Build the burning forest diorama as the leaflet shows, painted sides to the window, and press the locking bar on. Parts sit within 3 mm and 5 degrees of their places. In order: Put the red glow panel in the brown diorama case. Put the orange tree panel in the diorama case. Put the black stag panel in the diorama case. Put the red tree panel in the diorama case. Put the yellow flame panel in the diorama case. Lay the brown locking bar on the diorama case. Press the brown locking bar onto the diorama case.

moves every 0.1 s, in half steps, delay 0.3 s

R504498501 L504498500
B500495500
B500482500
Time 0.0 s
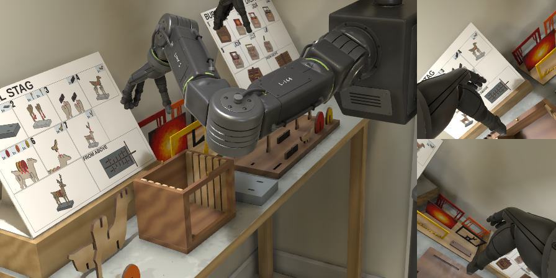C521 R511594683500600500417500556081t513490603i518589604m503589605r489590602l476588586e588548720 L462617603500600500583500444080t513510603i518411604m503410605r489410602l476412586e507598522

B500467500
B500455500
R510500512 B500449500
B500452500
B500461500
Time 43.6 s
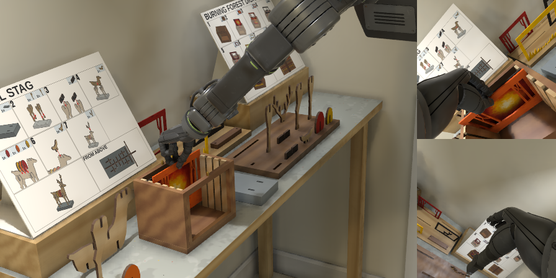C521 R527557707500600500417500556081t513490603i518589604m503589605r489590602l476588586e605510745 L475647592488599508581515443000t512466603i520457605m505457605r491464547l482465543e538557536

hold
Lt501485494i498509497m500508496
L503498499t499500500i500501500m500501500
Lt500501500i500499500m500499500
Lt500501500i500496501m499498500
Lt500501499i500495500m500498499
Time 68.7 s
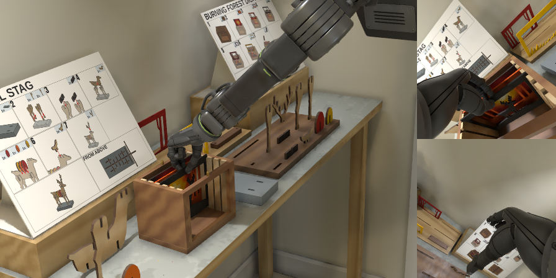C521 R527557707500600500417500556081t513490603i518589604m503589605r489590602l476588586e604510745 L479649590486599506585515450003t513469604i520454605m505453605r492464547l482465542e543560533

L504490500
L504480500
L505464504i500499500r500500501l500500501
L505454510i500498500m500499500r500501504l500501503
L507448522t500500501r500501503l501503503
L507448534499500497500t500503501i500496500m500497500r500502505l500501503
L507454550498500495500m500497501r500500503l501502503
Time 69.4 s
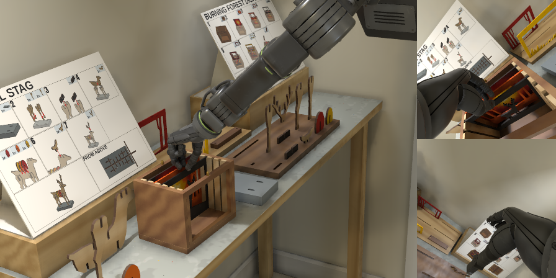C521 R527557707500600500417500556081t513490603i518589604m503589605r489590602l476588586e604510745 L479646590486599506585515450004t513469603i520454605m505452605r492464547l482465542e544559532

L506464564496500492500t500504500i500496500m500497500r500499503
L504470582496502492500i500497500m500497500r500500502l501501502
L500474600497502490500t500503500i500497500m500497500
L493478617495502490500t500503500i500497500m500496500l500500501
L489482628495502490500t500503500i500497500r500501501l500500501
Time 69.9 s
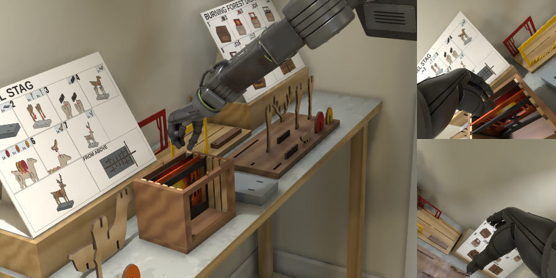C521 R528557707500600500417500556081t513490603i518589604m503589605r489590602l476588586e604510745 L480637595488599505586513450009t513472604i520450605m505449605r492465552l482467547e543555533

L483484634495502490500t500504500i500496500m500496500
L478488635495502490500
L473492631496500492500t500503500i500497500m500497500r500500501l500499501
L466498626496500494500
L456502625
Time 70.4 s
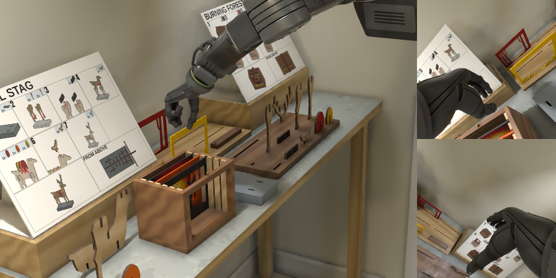C521 R527557707500600500417500556081t513490603i518589604m503589605r489590602l476588586e604510745 L478633620496600502586505449020t513477604i520444605m505444605r492466555l482468549e526555545

L447504626
L441506625
L436508621502500501500e454510630
L437512613
L441514604
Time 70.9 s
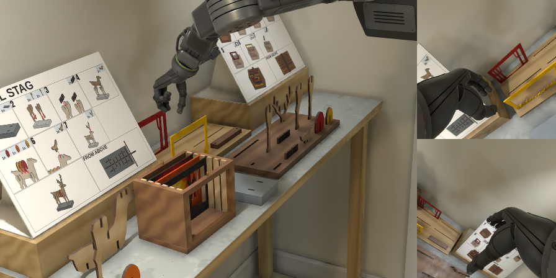C521 R527557707500600500417500556081t513490603i518589604m503589605r489590602l476588586e604510745 L470633645501600499586499449025t513479604i520441605m505441605r492466556l482467550e508556568

L447518591
L454522579
L464524563
L471526549
L479532533
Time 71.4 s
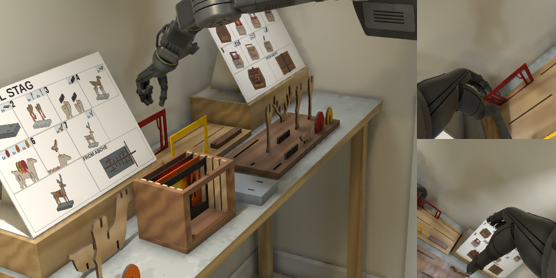C521 R527557708500600500417500556081t513490603i518589604m503589605r489590602l476588586e604510745 L457636668502600499586498449026t513480604i520441605m505441605r492466556l482467550e501559592

L485540524e507526551
L491540514
L496534511
L500522506
hold
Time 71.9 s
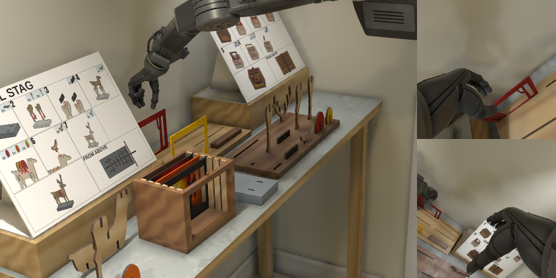C521 R528557708500600500417500556081t513490603i518589604m503589605r489590602l476588586e604510745 L451643679501600500586499449026t513480604i520441605m505441605r492466556l482467550e501564606

hold
hold
L503498499
hold
hold
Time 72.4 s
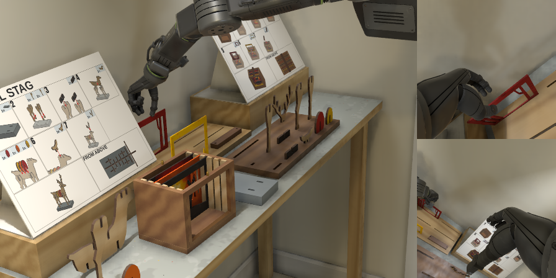C521 R528557708500600500417500556081t513490603i518589604m503589605r489590602l476588586e604510745 L450647680501600500586499449026t513480604i520441605m505441605r492466556l482467550e502567610

hold
Le504520495
Le509540486
Le513556481
Le517562483
Le520564486
Le522564491
Le525564496
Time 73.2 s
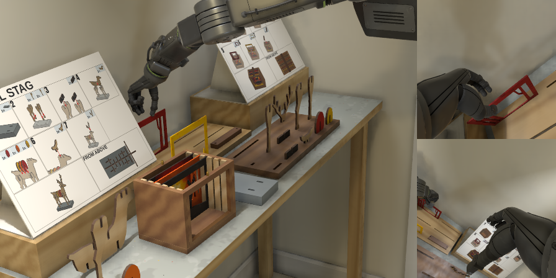C521 R528557708500600500417500556081t513490603i518589604m503589605r489590602l476588586e604510745 L450647680501600500586499448026t513480604i520441605m505441605r492466556l482467550e503572608

L503498499e529564502
Le531564507
Le534562512
Le534556517
hold
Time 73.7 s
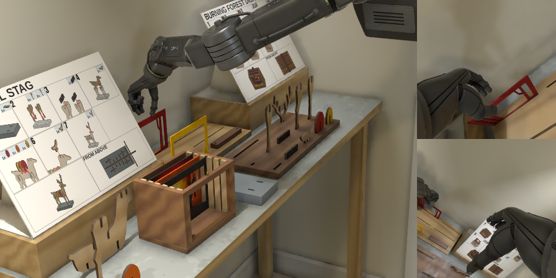C521 R527557708500600500417500556081t513490603i518589604m503589605r489590602l476588586e604510745 L450647680501600500586499448026t513480604i520441605m505441605r492466556l482467550e508584605

hold
hold
L503500499
hold
hold
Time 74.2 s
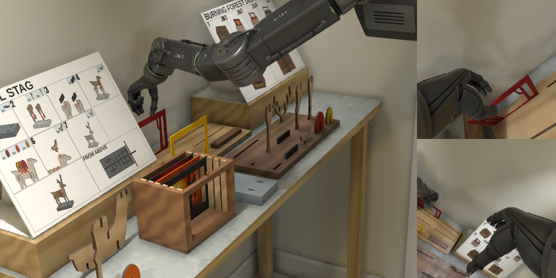C521 R528557708500600500417500556081t513490603i518589604m503589605r489590602l476588586e604510745 L450647680501600500586499449026t513480604i520441605m505441605r492466556l482467550e513594606

L506506502
L508516503500502500500
L508524503
L504524500
L503520499
L503512499
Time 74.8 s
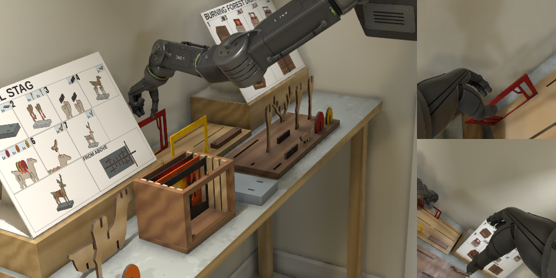C521 R528557708500600500417500556081t513490603i518589604m503589605r489590602l476588586e604510745 L450649680501600500586499448026t513480604i520441605m505441605r492466556l482467550e514594607

L503506499
hold
hold
hold
Lt500496500i500504500m500504500
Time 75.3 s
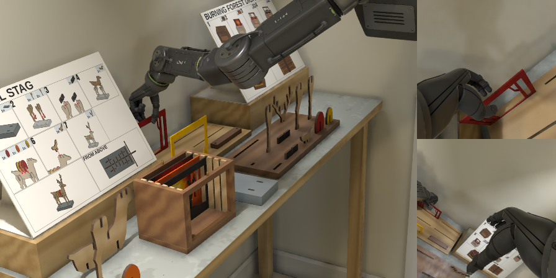C521 R528557708500600500417500556081t513490603i518589604m503589605r489590602l476588586e604510745 L451653680501600500585499448026t513480604i520441605m505441605r492466556l482467550e514596608

hold
Lt500496500i500504500m500504500
Lt500496500i500504500m500504500
Li500504500m500504500
Lt500497500i500504500m500504500
Lt500497500i500504500m500504500
Lt500497500i500504500m500504500
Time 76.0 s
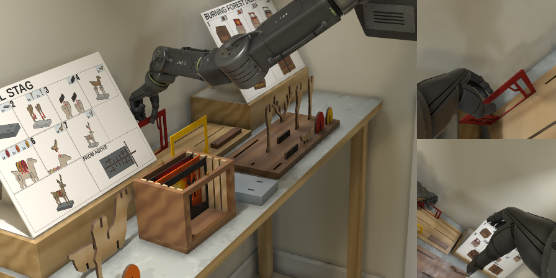C521 R528557708500600500417500556081t513490603i518589604m503589605r489590602l476588586e604510745 L451653681501600500585499448016t513475604i520446605m505446605r492466556l482467550e515596608

Lt500496500i500504500m500504500
Lt500496500i500505500m500504500
Lt500496500i500505500m500505500
Lt500496500i500505500m500505500
Lt500494498i499503499m500502499
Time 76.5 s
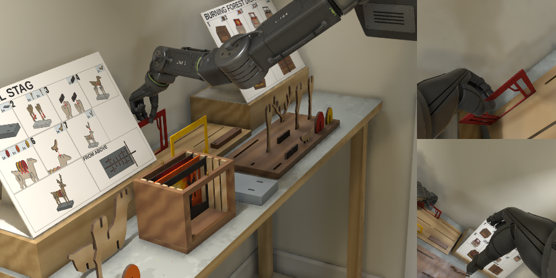C521 R528557708500600500417500556081t513490603i518589604m503589605r489590602l476588586e604510745 L451653681501600500585499448005t513470604i520452605m505452605r492466556l482467550e515596608

Lt502481492i497508496m499507496r500500498l500500498
Lt504470483i496513492m499512491
Lt505469481i496516491m499514490r500500497
Lt505469482i496517491m499515490l501500498
Lt505470483m500515491r500500498
